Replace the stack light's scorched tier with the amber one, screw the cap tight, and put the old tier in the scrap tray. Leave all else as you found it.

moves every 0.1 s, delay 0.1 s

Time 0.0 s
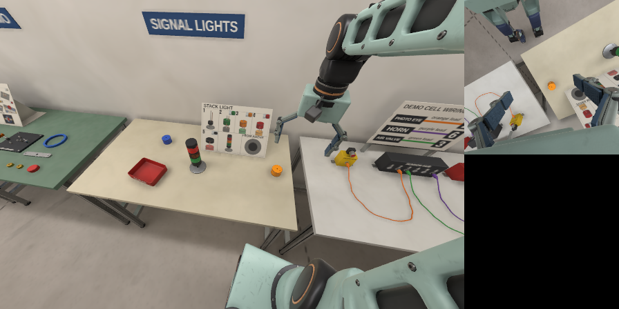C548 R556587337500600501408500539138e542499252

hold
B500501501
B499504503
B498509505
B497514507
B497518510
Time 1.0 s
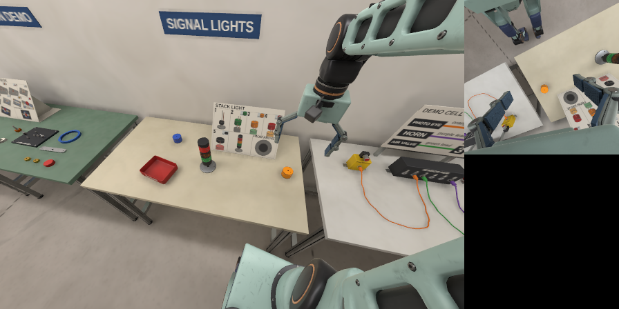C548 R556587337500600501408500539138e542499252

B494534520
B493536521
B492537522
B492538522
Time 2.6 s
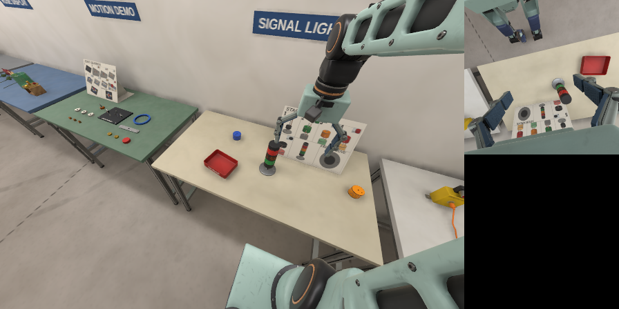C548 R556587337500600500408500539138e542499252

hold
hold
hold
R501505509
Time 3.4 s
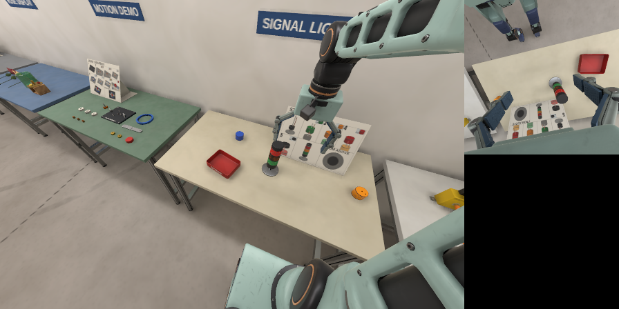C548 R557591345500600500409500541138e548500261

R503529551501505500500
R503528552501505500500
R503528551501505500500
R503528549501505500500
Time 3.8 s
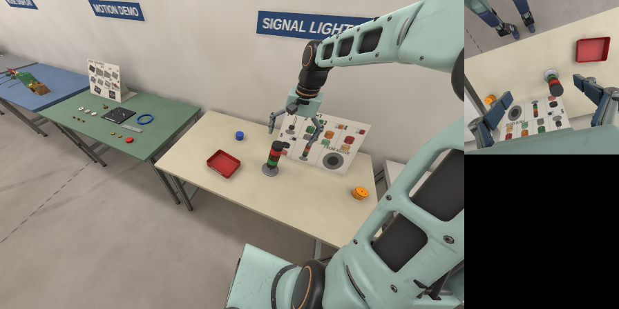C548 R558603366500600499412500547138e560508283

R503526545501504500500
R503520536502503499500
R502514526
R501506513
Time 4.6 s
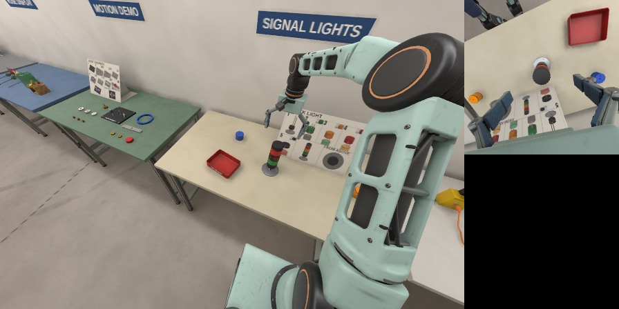C548 R560616388500600500415500553138e564523304

R500505500500512500460
R500510500500526500460
R500512500500540500460
R500511499500551500460e492499502
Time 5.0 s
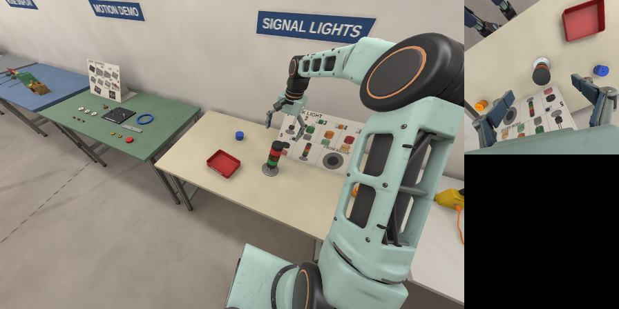C548 R560618388500600500427500568127e563523305

R500510499500557499470e491499502
R501511499500557499500
R500511499501557500500
R500511499501557500500
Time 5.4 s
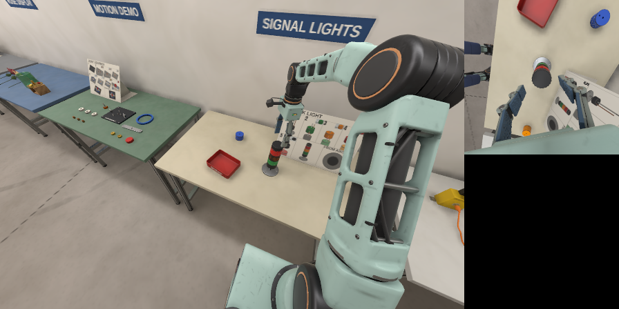C548 R560622388500600499488501599084e558523306

R500510499500558499500
R500511500500557499500
R500511500500557499500
R500512499500555500500
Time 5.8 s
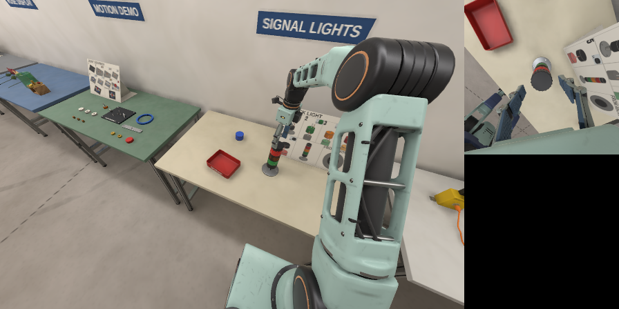C548 R560627388500600500568500574084e552523308

R500513499500541500500
R501514499500526500500
R500509500500512500500
R500503500500504499500
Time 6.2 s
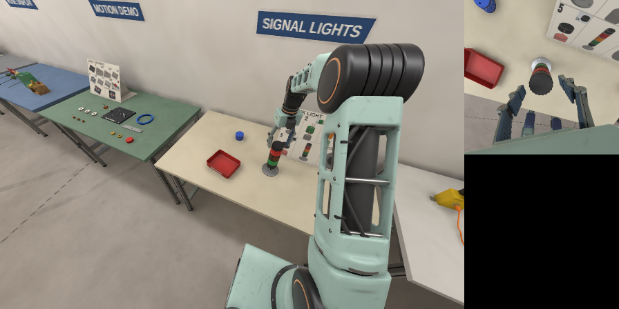C548 R560632388500600500599500512084e548525310

hold
hold
hold
R500501501501499500460
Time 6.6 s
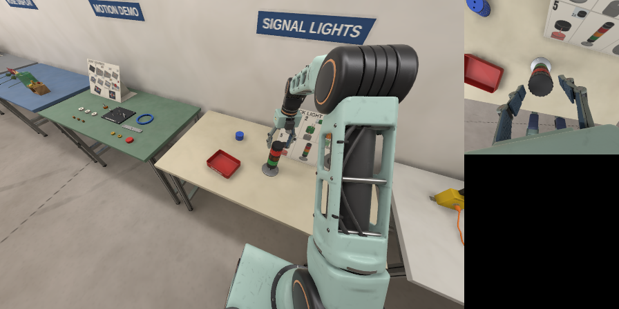C548 R560634387500600500600500505084e547525310

R499502502501499500460
R499501501500500500460
R499500500500500500460
R500500500500500500460
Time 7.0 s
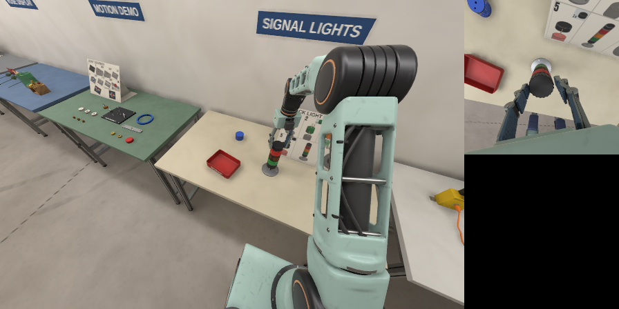C548 R560634388500600500600500506057e547525310

R501500500500500500490
R501500500500500500490
R501500500500500500490
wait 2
R501500500500476500500
R501500500500453500500
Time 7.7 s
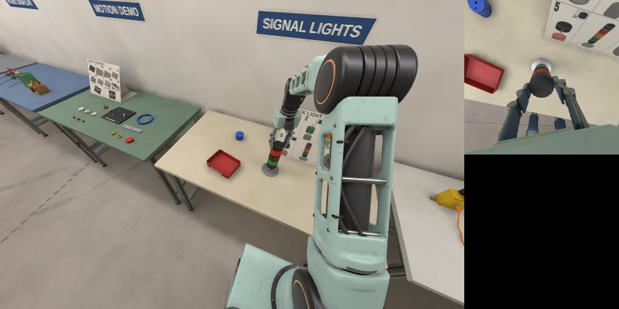C548 R560634388500600501600500506055e547525310

R501500500500444500500
R500500500500443500500
R500500500500443500500
R500500500500443500500
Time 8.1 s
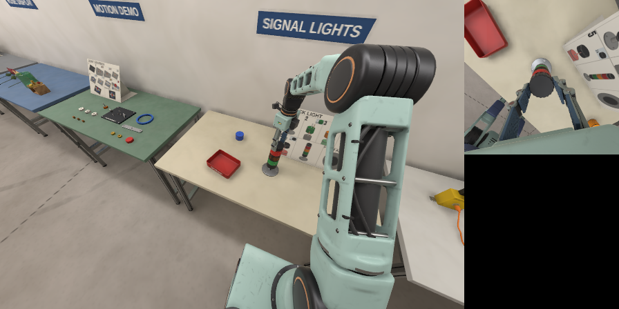C548 R560634388500600501568499573055e552525309

R500500500500444500500e518503499
R500500500500443500500
R500500500499443500500
R500500500499443500500
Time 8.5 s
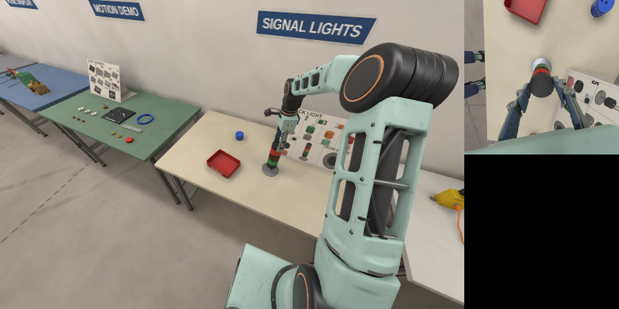C548 R560634388500600501489499599055e559525309

R500500500499443500500
R500500500499443500500
R500500500499443500500e518507500
R500500500499443500500
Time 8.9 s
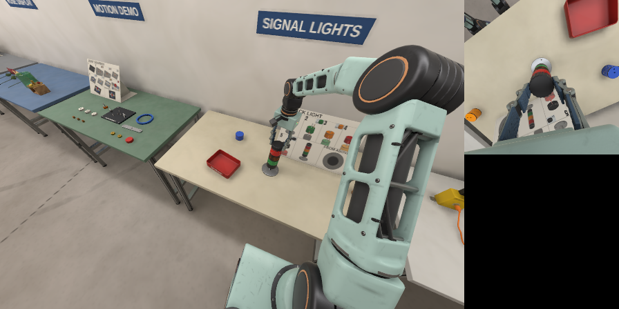C548 R560634388500600501418499557055e565527308

R500500500499443500500
R500500500500443499500
R500500500500444499500
R500500500500443499500e517509500
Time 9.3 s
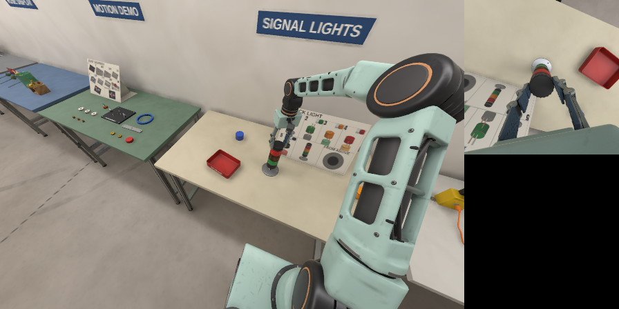C548 R560634388500600501401500486055e572530308

R500500500500443500500
R500500500500443500500
R500500500501443500500
R500500500501444500500
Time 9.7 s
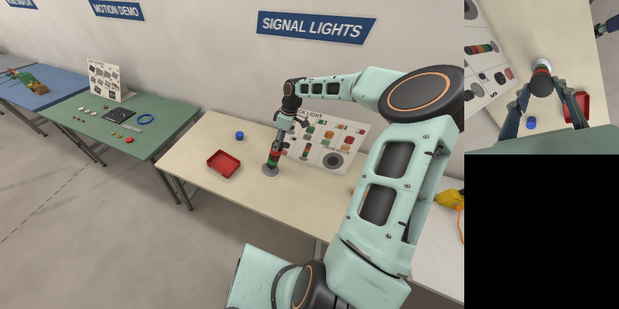C548 R560634388500600500455500411055e579534308

R500500500500443500500
R500500500500443500500e515512500
R500500500500443500500
R500500500500443500500
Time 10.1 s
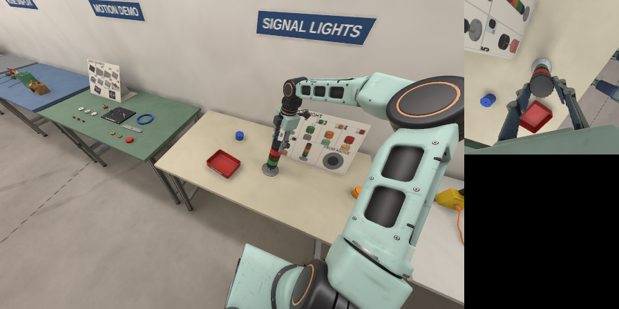C548 R560634388500600500537500407055e585538308

R500500500500443500500
R500500500500443500500e514515501
R500500501500444500500
R500500501500448500500
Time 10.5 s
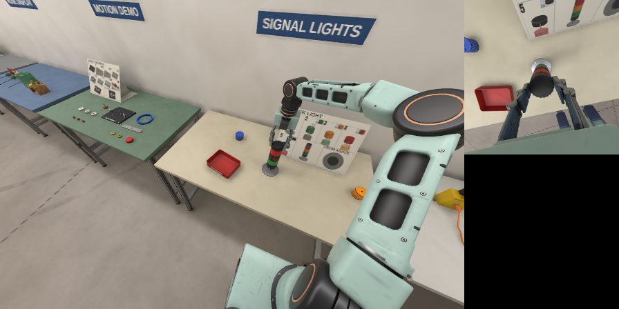C548 R560634388500600501595500468055e591544308

R500500501500467500500
R499500501500488500500
hold
hold
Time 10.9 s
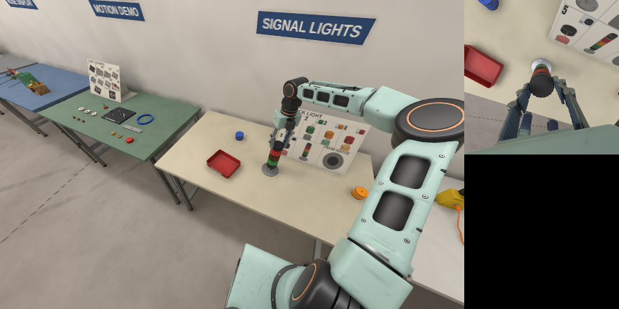C548 R560634388500600501598500518055e593547309

R499500501500500500513
hold
hold
R500500499
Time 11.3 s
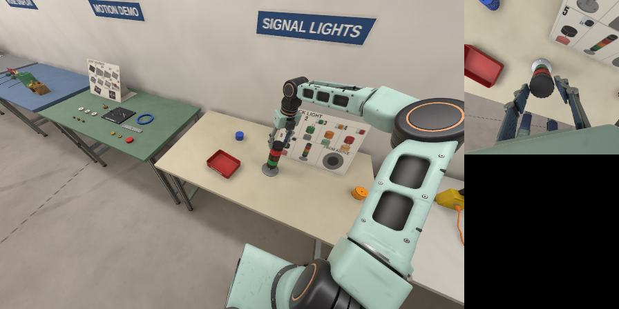C548 R560634388500600501598500518068e593547309

R500500499500513500500
R500500500500536500500
R500500500500552500500e492490499
R500500500500556500500
